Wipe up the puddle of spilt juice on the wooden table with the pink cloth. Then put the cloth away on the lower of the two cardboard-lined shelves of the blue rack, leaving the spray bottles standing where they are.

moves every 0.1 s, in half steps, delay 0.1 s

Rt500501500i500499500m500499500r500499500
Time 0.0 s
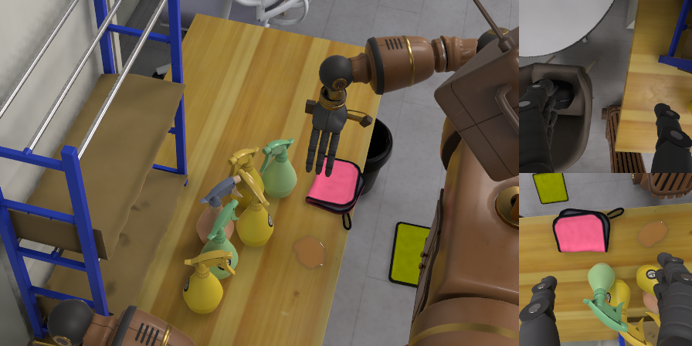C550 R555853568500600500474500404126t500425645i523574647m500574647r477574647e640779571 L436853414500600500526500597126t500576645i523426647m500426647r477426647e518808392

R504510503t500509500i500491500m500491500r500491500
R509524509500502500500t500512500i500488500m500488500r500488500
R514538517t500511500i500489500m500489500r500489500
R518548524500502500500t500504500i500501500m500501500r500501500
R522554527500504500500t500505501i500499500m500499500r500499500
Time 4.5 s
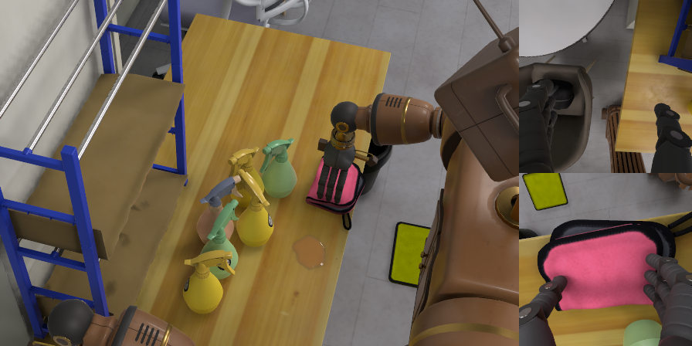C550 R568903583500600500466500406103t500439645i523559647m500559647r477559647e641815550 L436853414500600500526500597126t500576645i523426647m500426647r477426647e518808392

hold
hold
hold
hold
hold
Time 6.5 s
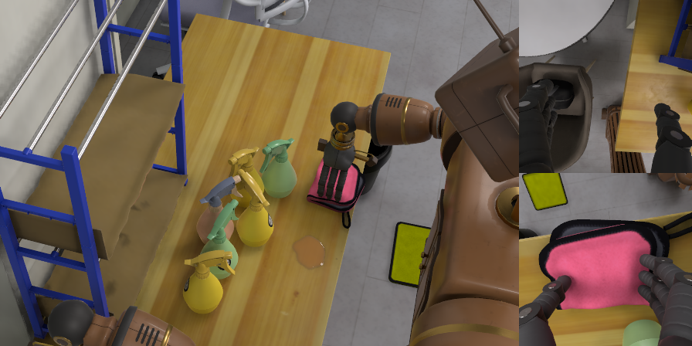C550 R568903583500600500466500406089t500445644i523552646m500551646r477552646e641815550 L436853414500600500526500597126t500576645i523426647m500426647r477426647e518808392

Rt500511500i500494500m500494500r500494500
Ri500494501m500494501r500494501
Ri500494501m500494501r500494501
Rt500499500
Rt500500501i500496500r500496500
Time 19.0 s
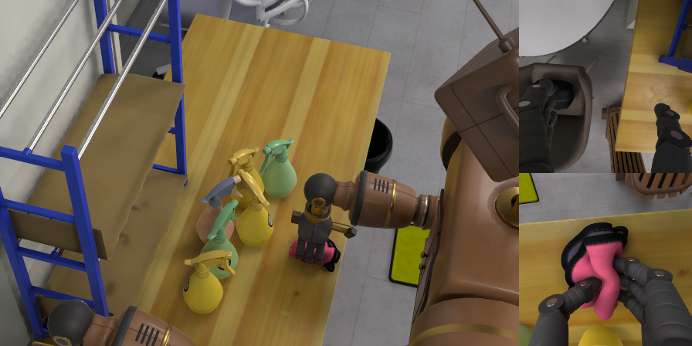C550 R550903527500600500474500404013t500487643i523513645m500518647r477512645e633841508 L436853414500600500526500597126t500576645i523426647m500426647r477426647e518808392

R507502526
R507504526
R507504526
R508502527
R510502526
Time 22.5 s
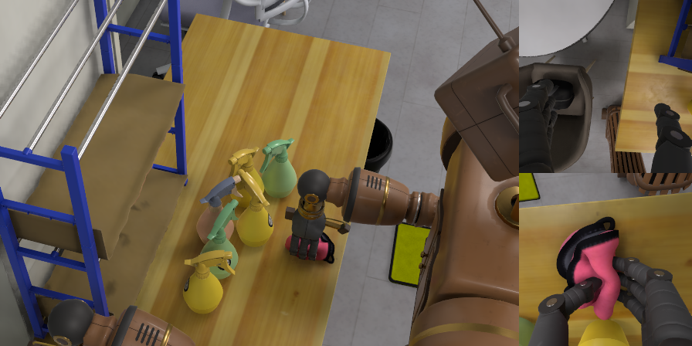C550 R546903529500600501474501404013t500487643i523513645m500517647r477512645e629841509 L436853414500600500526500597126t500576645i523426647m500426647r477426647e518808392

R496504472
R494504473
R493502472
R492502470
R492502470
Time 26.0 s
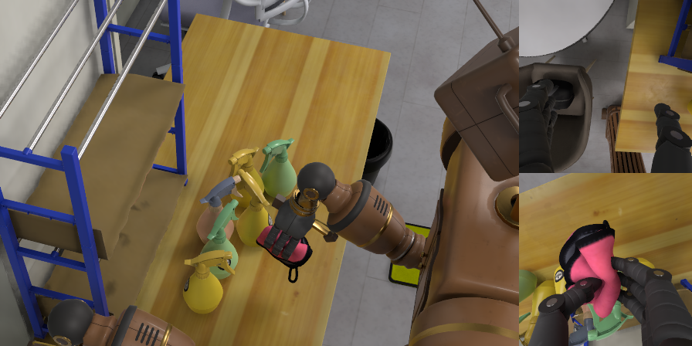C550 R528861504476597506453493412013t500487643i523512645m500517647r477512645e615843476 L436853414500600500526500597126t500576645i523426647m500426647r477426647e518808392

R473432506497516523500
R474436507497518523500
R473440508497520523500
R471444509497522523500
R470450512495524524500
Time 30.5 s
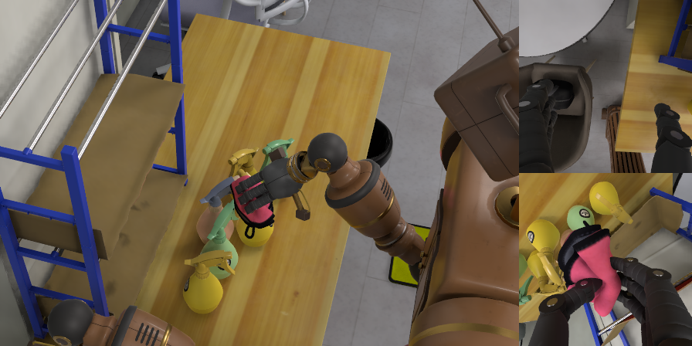C550 R511832510441579515432461438012t500488643i523512645m500517647r477511645e605843478 L436853414500600500526500597126t500576645i523426647m500426647r477426647e518808392

hold
hold
R491482512503502505500
R480466525505504509500
R474466524500506512500
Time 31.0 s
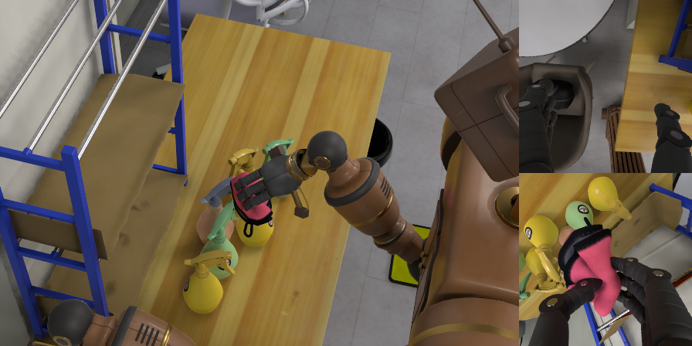C550 R510830511440578516433461438012t500488643i523512645m500517647r477511645e604843479 L436853414500600500526500597126t500576645i523426647m500426647r477426647e518808392

R471474514494508515500
R472482507490510515500
R471490502485510515500
R471496502484508513500
R470500503483508511500i500492497
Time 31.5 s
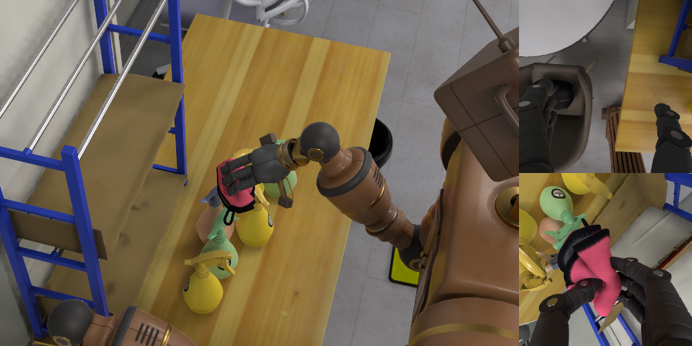C550 R501824515431571516434448447012t500488643i523512645m500518647r477511645e600842488 L436853414500600500526500597126t500576645i523426647m500426647r477426647e518808392

R467506502485506510500
R467512502487504510500
R467518502488504507500
R467522502490504506500
R465528503492502507500
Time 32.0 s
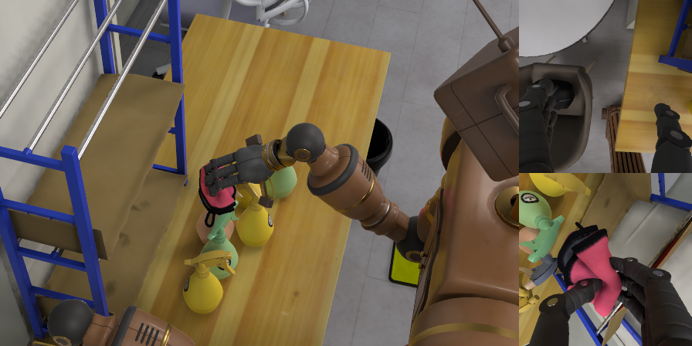C550 R493826516427567511436437456012t500488643i523511645m500518647r477511645e599842493 L436853414500600500526500597126t500576645i523426647m500426647r477426647e518808392

R465532503494502506500
R465536503495502503500
R463540504
R463542504497502502500
R463542504495502503500
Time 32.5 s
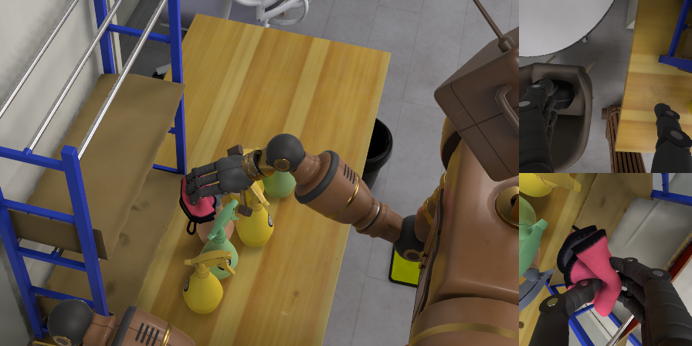C550 R482836517425566508437433460012t500488643i523511645m500518647r477511645e597842493 L436853414500600500526500597126t500576645i523426647m500426647r477426647e518808392

R461542504494504501500
R457542505496504500500
R455542502494504501500
R457542501491506500500
R457540501491508500500
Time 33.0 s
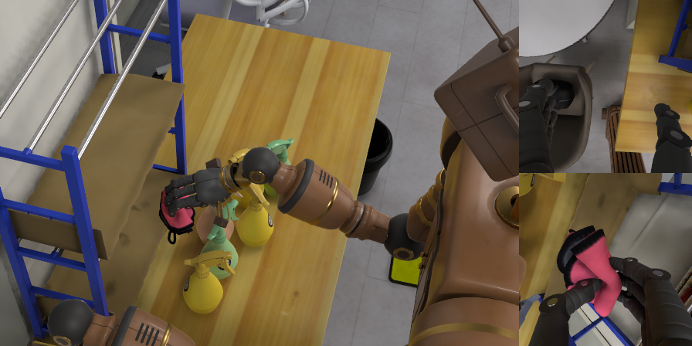C550 R469850518425566507436431466012t500488643i523511645m500518647r477511645e592840493 L436853414500600500526500597126t500576645i523426647m500426647r477426647e518808392

R459538500488510500500
R458536498487510501500
R458536498487510501500
R460534497487510501500
R460530495484512500500
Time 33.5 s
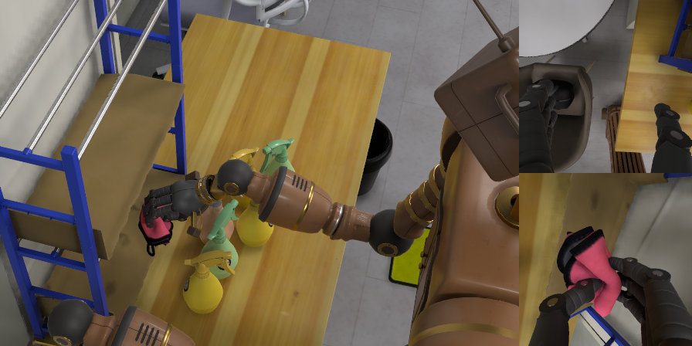C550 R457860518426566506434428480012t500488643i523511645m500517647r477511645e583837493 L436853414500600500526500597126t500576645i523426647m500426647r477426647e518808392

R461528496486512499500
R461528499486512499500
R461528499487510498500
R462526498490510499500m500486495
R466526501492508498500
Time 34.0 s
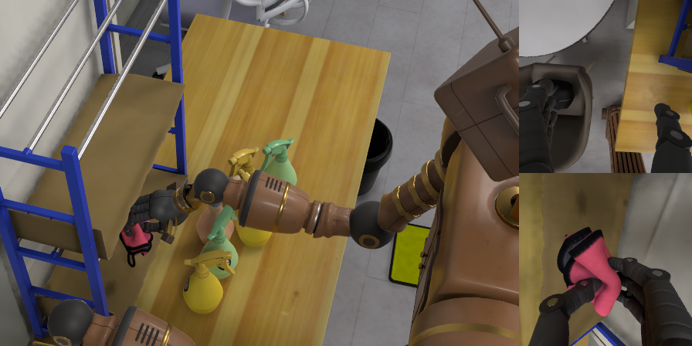C550 R447868518427568505432427495012t500488643i523511645m500517647r477511645e573832494 L436853414500600500526500597126t500576645i523426647m500426647r477426647e518808392

R468526500494506497500
R470526500495506496500
R474524498497504495500
R484514500
R496502500499502498500
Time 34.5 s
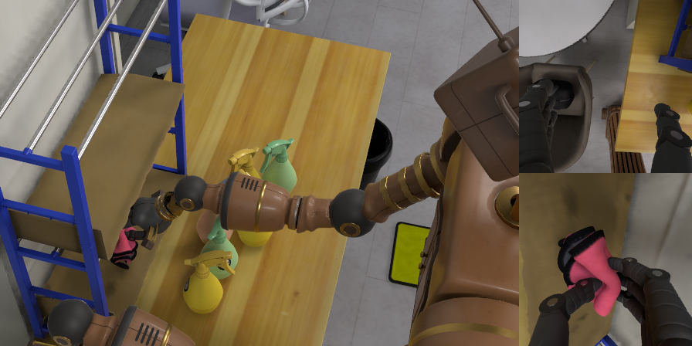C550 R438876517430571505429430502012t500488643i523510645m500517647r477511645e563824496 L436853414500600500526500597126t500576645i523426647m500426647r477426647e518808392

R502498499
L502498499
R504498500
L500498500
R497500499 L500500500
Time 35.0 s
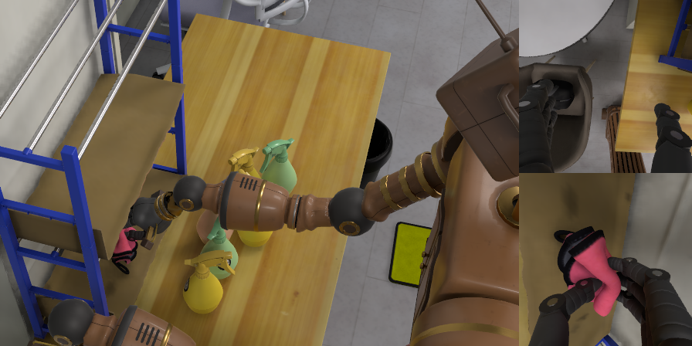C550 R438876518430571506429430503012t500488643i523510645m500517647r477511645e562823496 L436853414500600500526500597126t500576645i523426647m500426647r477426647e517807392

hold
hold
R502498499 L502498499
hold
R503500501 L501498502
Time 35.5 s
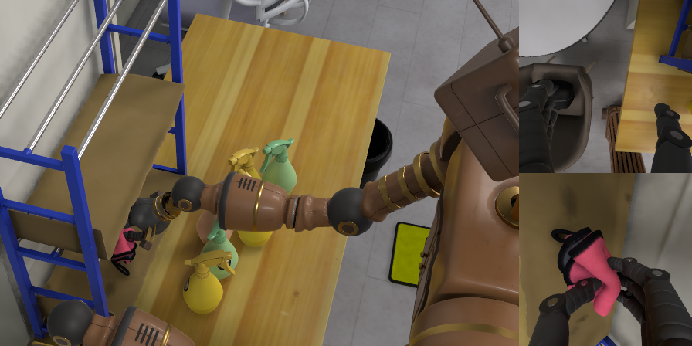C550 R437876517430571506429430503012t500488643i523510645m500517647r477511645e561823496 L435853414500600500526500597126t500576645i523426647m500426647r477426647e518808392

hold
hold
R501498502
hold
hold
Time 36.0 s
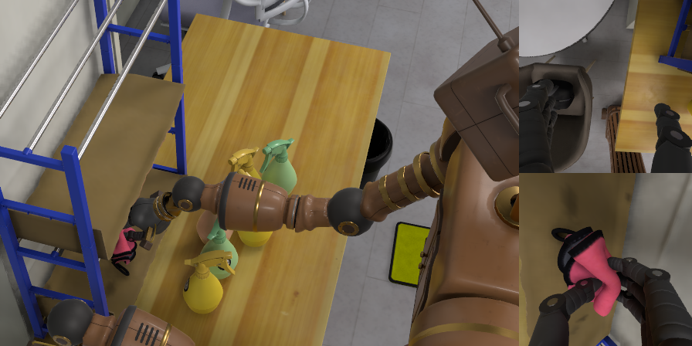C550 R438876518430571506429430503012t500488643i523510645m500517647r477511645e561824496 L435853414500600500526500597126t500576645i523426647m500426647r477426647e517808392

L500500500
hold
hold
hold
hold
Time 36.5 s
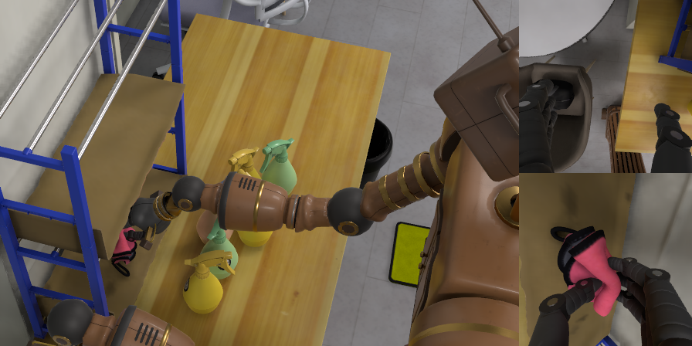C550 R438876518430571506429430503012t500488643i523510645m500517647r477511645e561824496 L435853414500600500526500597126t500576645i523426647m500426647r477426647e517808392

hold
hold
hold
hold
hold
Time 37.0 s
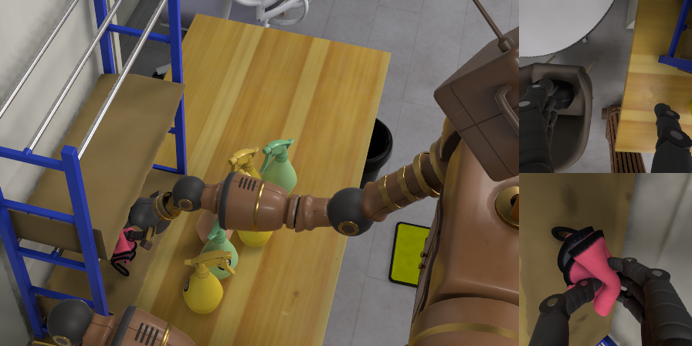C550 R438876518430571506429430503012t500488643i523510645m500517647r477511645e561824496 L435853414500600500526500597126t500576645i523426647m500426647r477426647e517808392

hold
hold
hold
hold
hold
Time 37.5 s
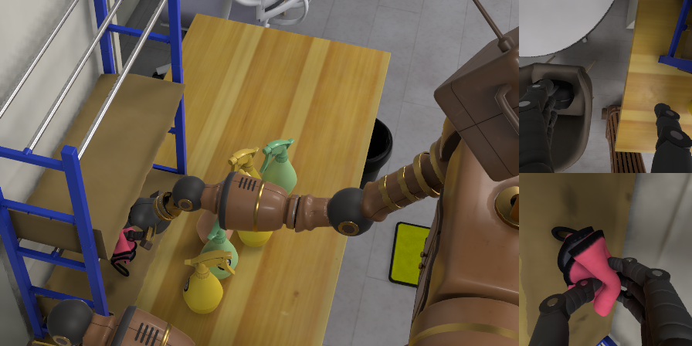C550 R438876518430571506429430503012t500488643i523510645m500517647r477511645e561824496 L435853414500600500526500597126t500576645i523426647m500426647r477426647e517808392

hold
hold
hold
hold
R502498499 L502498499
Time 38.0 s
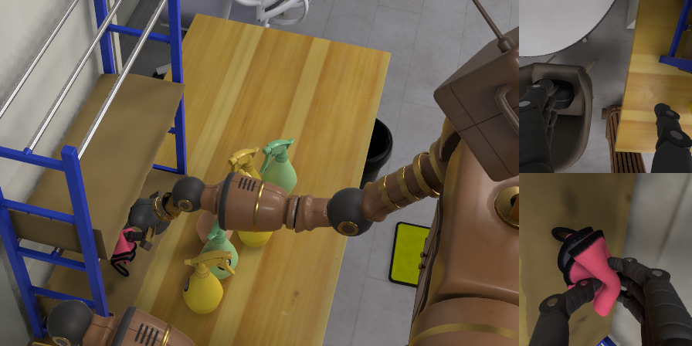C550 R437876517430571505429430503012t500488643i523510645m500517647r477511645e561824496 L436853413500600500526500597126t500576645i523426647m500426647r477426647e518808392

R501500502 L499500503
R499502503
R489512501498502497500
R478522498499504494500
R476524495498504492500
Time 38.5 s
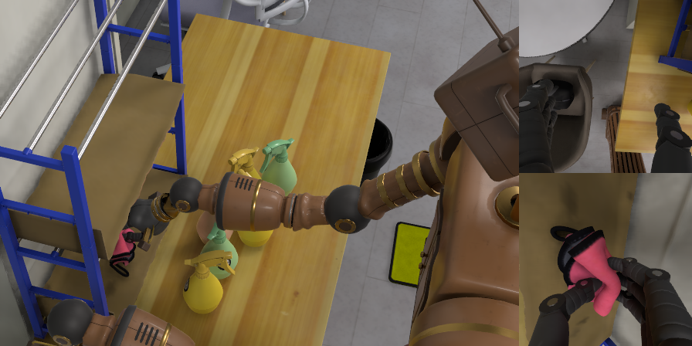C550 R437878518431572506428431503012t500488643i523510645m500517647r477511645e560822497 L435853414500600500526500596126t500576645i523426647m500426647r477426647e517807392

R481524495496506493500
R486520496
R493514495499502498500t500518491
R496506497
hold
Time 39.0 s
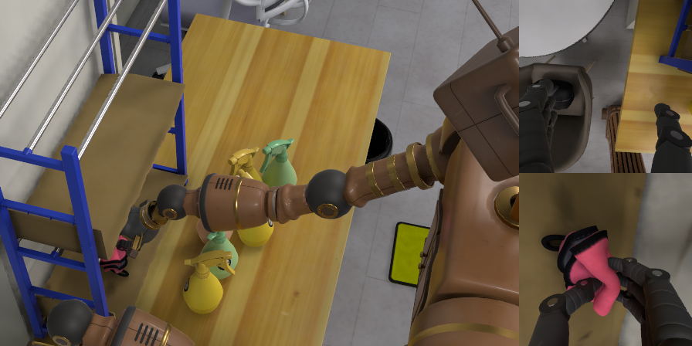C550 R432884517435575507425434507012t500488643i523510645m500517646r477511645e550812498 L435853414500600500526500597126t500576645i523426647m500426647r477426647e518808392

hold
hold
hold
R503498501
hold
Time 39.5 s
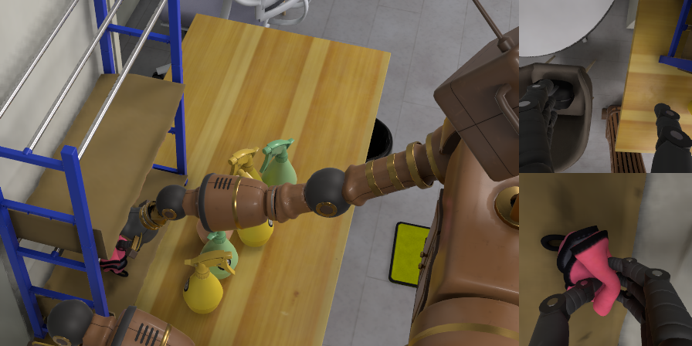C550 R432884517435575507425434507012t500488643i523510645m500517646r477511645e549811498 L435853414500600500526500597126t500576645i523426647m500426647r477426647e518808392

R503498501
hold
hold
R502498499 L502498499
R499500498
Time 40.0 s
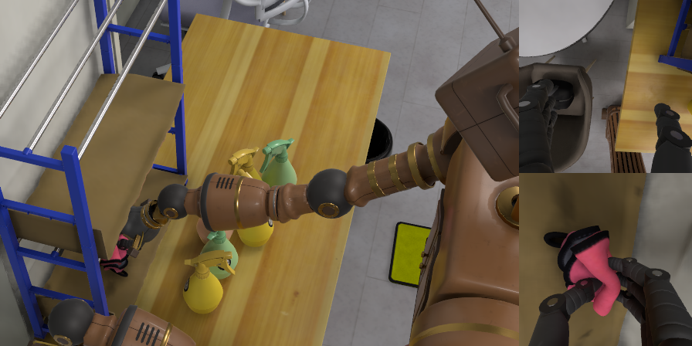C550 R432884517435575507425434507012t500488643i523510645m500517646r477511645e550812498 L436853414500600500526500596126t500576645i523426647m500426647r477426647e518808392

R496500497500500500500t500516492i500495498m500487496r500494498 L499500498
Rt500503497i500505500m500498498r500504500
Rt500483501i500518502m500514500r500518502
Rt500474502i500526502m500518501r500526502
R504498503t500471501i500526501m500521500r500525501
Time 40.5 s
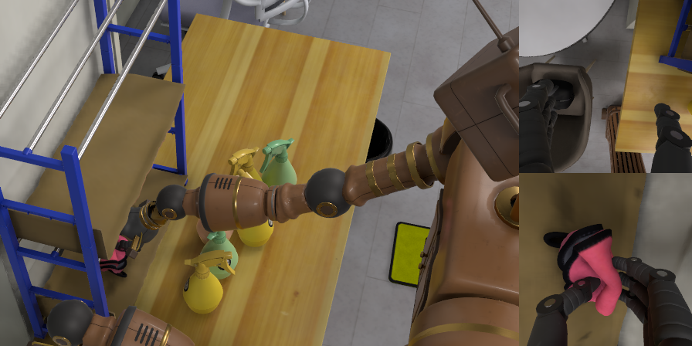C550 R432884517435575507425434506018t500485643i523516645m500520646r477515646e549811498 L435853414500600500526500597126t500576645i523426647m500426647r477426647e518808392

Rt500477501m500515500r500517500
Rt500489500i500508500m500508500
Rt500497500m500502500r500503500
hold
hold
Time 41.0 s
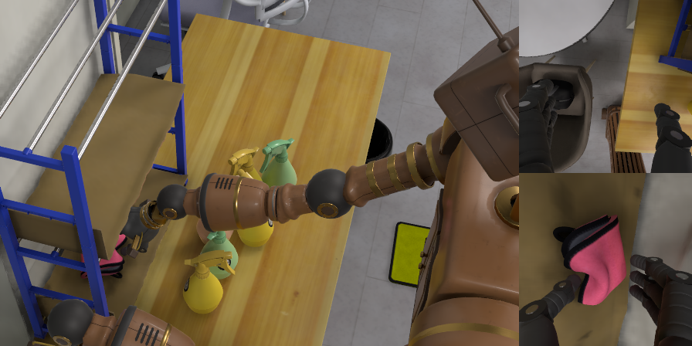C550 R432884517435575507425434507065t500458645i523540647m500540647r477540647e550812498 L435853414500600500526500597126t500576645i523426647m500426647r477426647e518808392

hold
R513488499503494501500
R528476501507490501500
R538470499508488502500
R542460497508488502500
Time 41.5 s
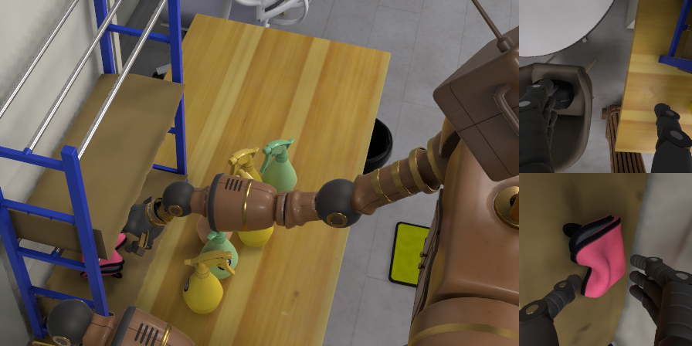C550 R435882517434575506425434502064t500458645i523540647m500540647r477540647e555818497 L435853414500600500526500597126t500576645i523426647m500426647r477426647e518808392

R545458498509488500500
R542458497510488497500
R537462497510488497500
R536466498510486497500
R537468500510486497500 L502498499
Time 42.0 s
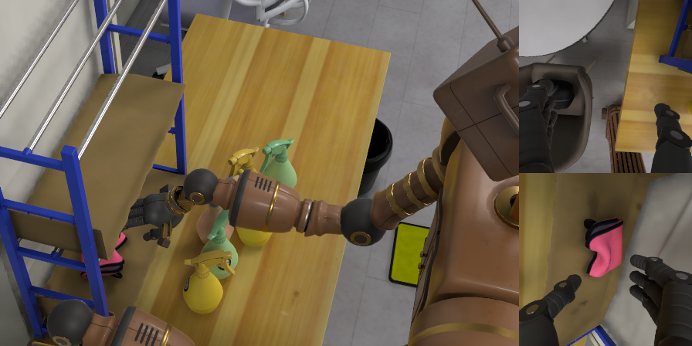C550 R447870516434575505425435486064t500458645i523540647m500540647r477540647e568829494 L435853414500600500526500597126t500576645i523426647m500426647r477426647e518808392

R532470500511486499500
R529476502512486498500
R527476503512486498500
R527476503513484499500
R528478501515482498500
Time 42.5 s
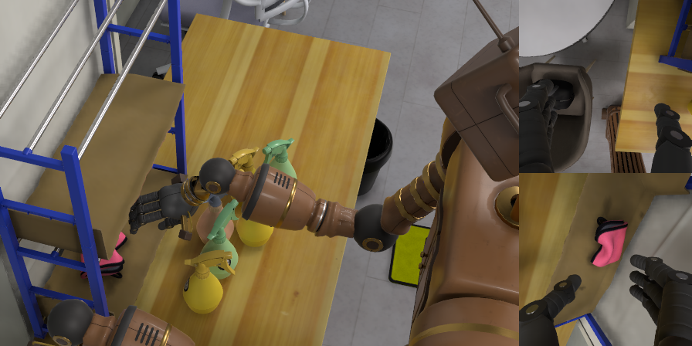C550 R456862516435576504427439469064t500458645i523540647m500540647r477540647e575833493 L435853414500600500526500597126t500576645i523426647m500426647r477426647e518808392

R530480500517482497500
R528478501515484498500
R528480501515484498500
R526478502515482498500
R527478503515484498500
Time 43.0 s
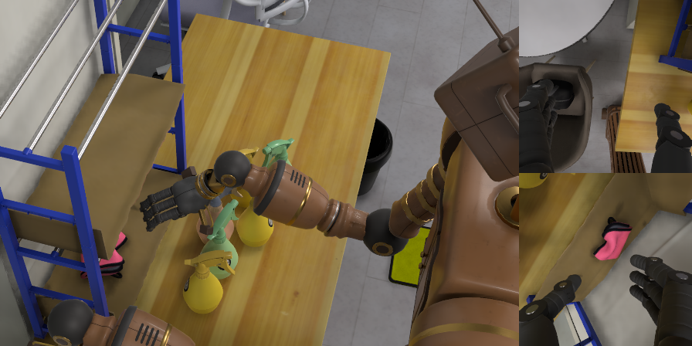C550 R463857517435576505433447448064t500458645i523540647m500540647r477540647e580836493 L436853414500600500526500597126t500576645i523426647m500426647r477426647e518808392

R527476503515484498500
R527476503515486498500
R527478503513488499500
R529476502511488499500
R530474501510490497500
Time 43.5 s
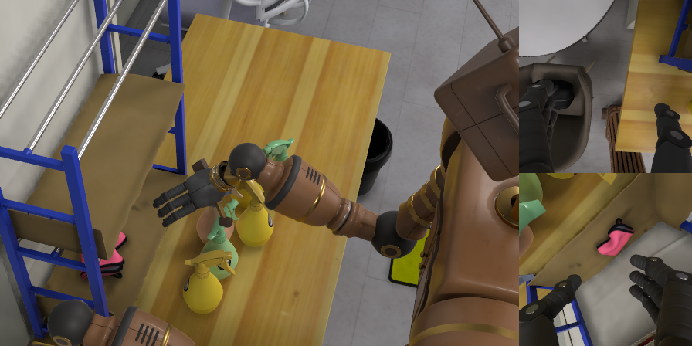C550 R471851517435576506441456433064t500458645i523540647m500540647r477540647e585838493 L436853414500600500526500597126t500576645i523426647m500426647r477426647e518808392

R532474500508492498500
R534474499506494499500
R538474499505496497500
R542474497503498498500
R544474496502498499500
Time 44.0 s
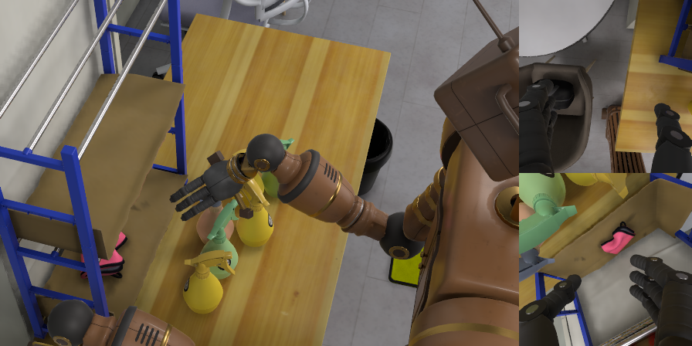C550 R480844517437577507444461427064t500458645i523540647m500540647r477540647e590839493 L436853414500600500526500597126t500576645i523426647m500426647r477426647e518808392

R545476495
R538480495
R521490497
hold
hold
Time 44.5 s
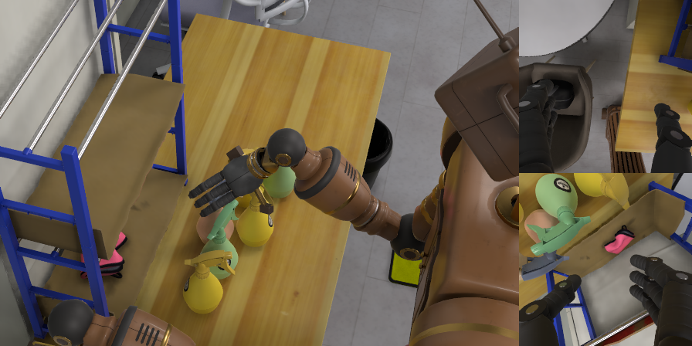C550 R490839516437577507445462426064t500458645i523540647m500540647r477540647e596841494 L436853414500600500526500597126t500576645i523426647m500426647r477426647e518808392

hold
hold
R502498499
R504496500 L503496501
R503498501 L500498500
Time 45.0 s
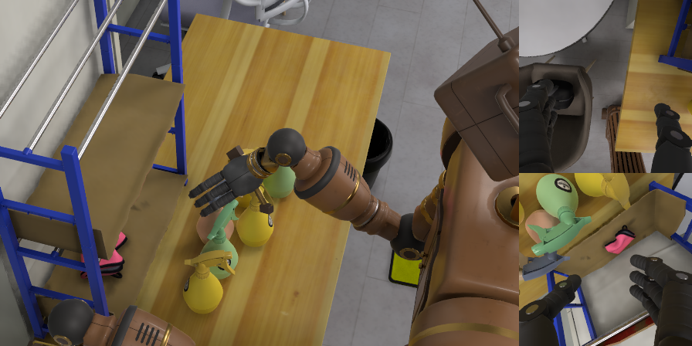C550 R490839517437577508445462426064t500458645i523540647m500540647r477540647e596841494 L436853414500600500526500596126t500576645i523426647m500426647r477426647e518808392

R497500499
L498502497
hold
R512496498t500493500i500507500m500507500r500507500
R535490492498502501500t500485500i500515500m500515500r500515500
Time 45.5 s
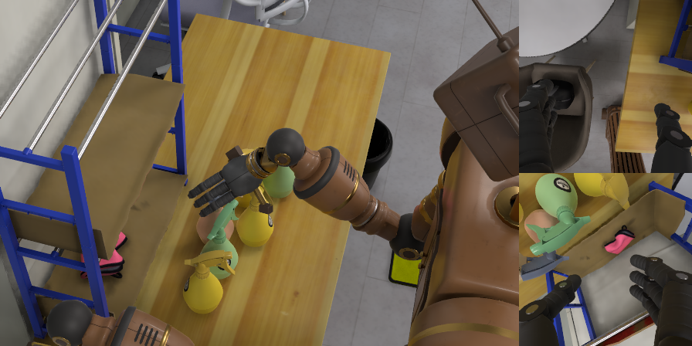C550 R490839516437577507445462426064t500458645i523540647m500540647r477540647e596841494 L435853413500600500526500597126t500576645i523426647m500426647r477426647e517808392

R554484490t500476500i500520500m500520500r500520500 L502498503
R562482488497502499500t500472500i500526500m500526500r500526500
R562482488t500479500i500521499m500521499r500521499
R560482489500500500500t500488500m500514499
R550486491i500506499m500506499r500506499
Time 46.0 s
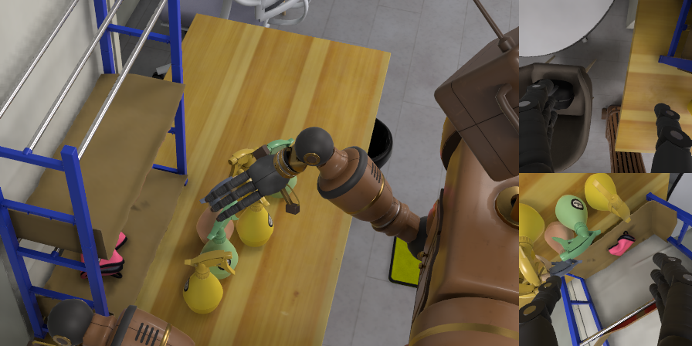C550 R503835514437577507444461427119t500431646i523568647m500568647r477568647e605843494 L436853414500600500526500597126t500576645i523426647m500426647r477426647e517808392

R528492496502500499500t500495499
Rt500497499i500501500r500501500
hold
hold
hold
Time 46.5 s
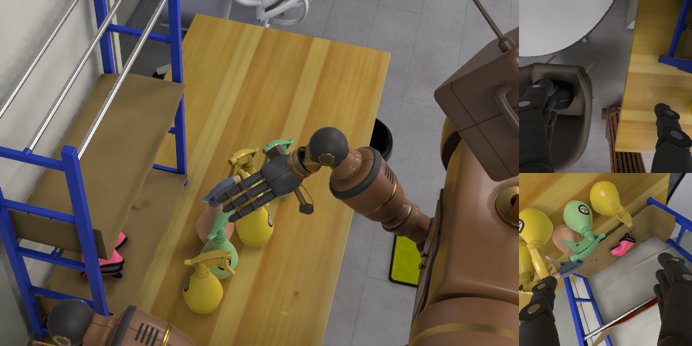C550 R510833513437577508444461427126t500425645i523574646m500574646r477574646e610844494 L435853414500600500526500597126t500576645i523426647m500426647r477426647e518808392

hold
R499498498
hold
R499500498
hold
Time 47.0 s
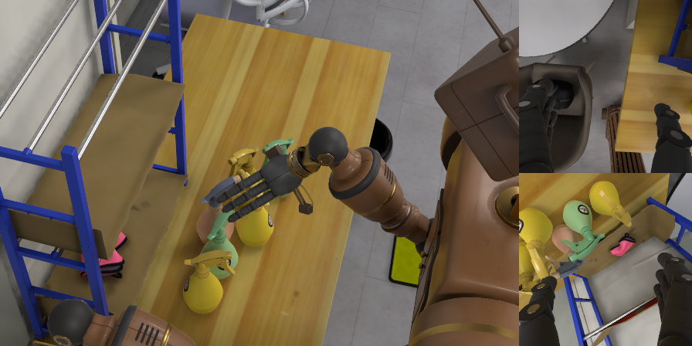C550 R509833512437577508444461427126t500425645i523574646m500574646r477574646e610844493 L436853414500600500526500597126t500576645i523426647m500426647r477426647e518808392

hold
hold
hold
hold
hold
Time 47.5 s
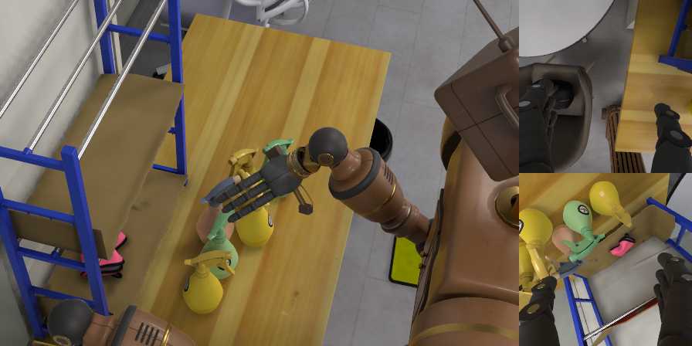C550 R509833512437577508444461427126t500425645i523574646m500574646r477574646e610844493 L435853414500600500526500597126t500576645i523426647m500426647r477426647e518808392

hold
hold
R502498499 L502498499
R501500502 L499500503
hold
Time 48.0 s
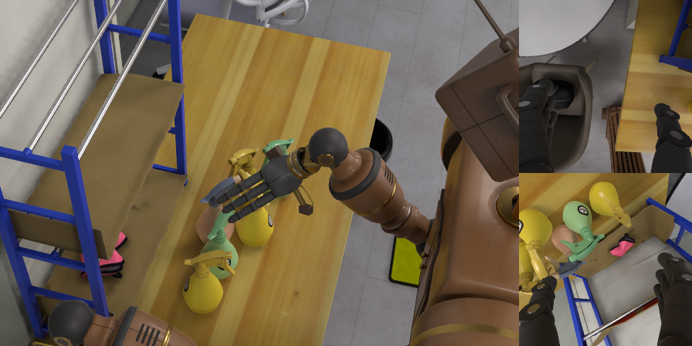C550 R509833512437577508444461427126t500425645i523574646m500574646r477574646e610844493 L436853413500600500526500597126t500576645i523426647m500426647r477426647e518808392

hold
hold
hold
hold
hold
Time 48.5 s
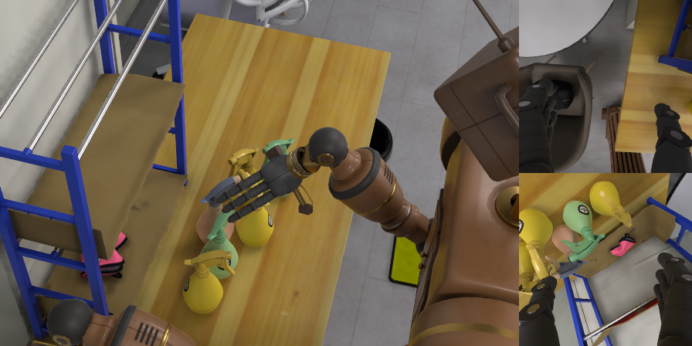C550 R509833512437577508444461427126t500425645i523574646m500574646r477574646e610844493 L435853414500600500526500596126t500576645i523426647m500426647r477426647e517807392

done
